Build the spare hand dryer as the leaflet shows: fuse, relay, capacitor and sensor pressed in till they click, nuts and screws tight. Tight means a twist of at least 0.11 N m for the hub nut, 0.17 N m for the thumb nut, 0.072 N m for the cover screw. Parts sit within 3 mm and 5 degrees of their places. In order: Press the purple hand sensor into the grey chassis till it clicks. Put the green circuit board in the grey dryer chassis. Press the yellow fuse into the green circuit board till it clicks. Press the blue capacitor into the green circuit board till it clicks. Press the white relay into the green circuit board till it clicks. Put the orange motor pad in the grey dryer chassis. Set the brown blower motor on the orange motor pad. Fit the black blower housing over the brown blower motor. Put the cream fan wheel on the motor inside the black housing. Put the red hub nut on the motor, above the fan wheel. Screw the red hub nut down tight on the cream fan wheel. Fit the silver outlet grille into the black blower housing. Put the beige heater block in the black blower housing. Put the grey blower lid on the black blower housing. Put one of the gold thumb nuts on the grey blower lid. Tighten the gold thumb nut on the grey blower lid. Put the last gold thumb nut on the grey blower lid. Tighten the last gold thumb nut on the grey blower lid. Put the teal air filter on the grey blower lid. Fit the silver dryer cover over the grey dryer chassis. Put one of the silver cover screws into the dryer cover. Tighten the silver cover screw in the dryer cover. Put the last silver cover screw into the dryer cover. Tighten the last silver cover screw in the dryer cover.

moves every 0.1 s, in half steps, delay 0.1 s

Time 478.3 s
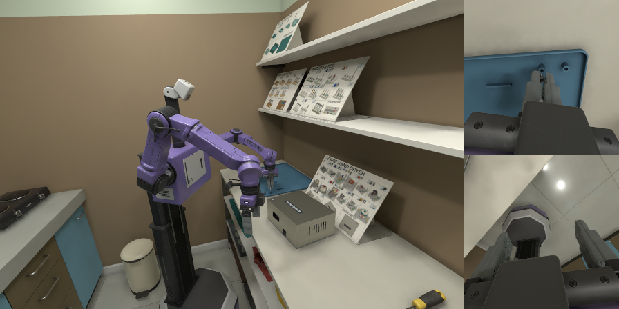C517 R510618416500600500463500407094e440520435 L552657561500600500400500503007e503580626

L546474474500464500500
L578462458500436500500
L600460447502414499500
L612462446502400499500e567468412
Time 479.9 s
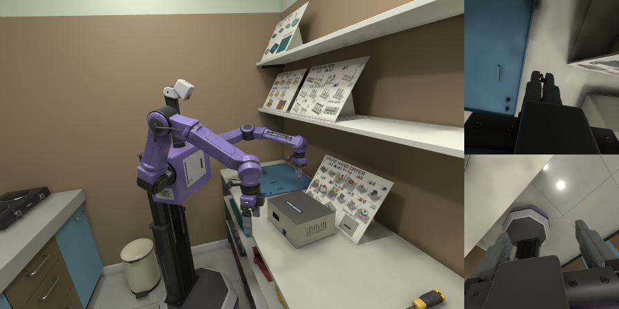C517 R510618416500600500463500407094e440520435 L597637559499600500549500413007e522568593

L514468591500388500500
L504470605500388500500
L495470617500390500500e473482554
L489470624500394500500e464484563
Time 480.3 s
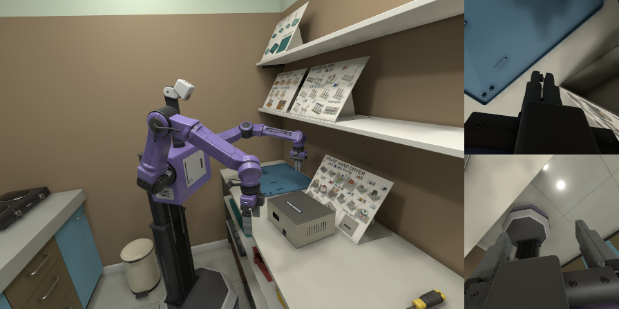C517 R510618416500600500463500407094e440520435 L598633573500600499586500449007e519565599

L481472624500400500500e465488565
L482478604500418500500
L483484579500440500500
L490490547501464502500
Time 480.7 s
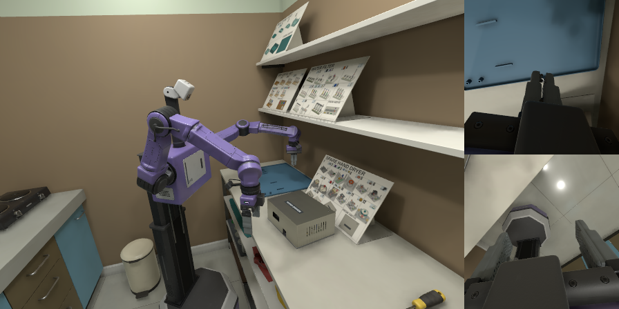C517 R510618416500600500463500407094e440520435 L596629590500600499600500494007e514563608

hold
hold
hold
hold
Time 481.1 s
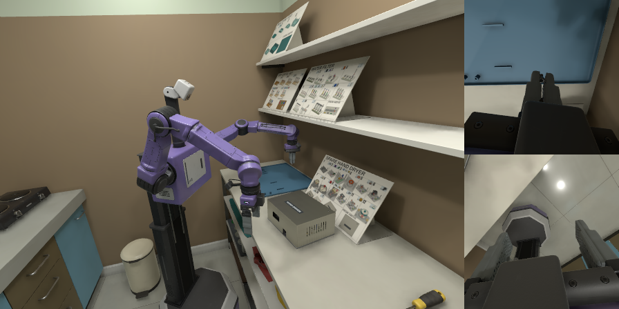C517 R510618416500600500463500407094e440520435 L595629593500600500600500502007e514563609

hold
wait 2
B500500494
B500500483
B500500469
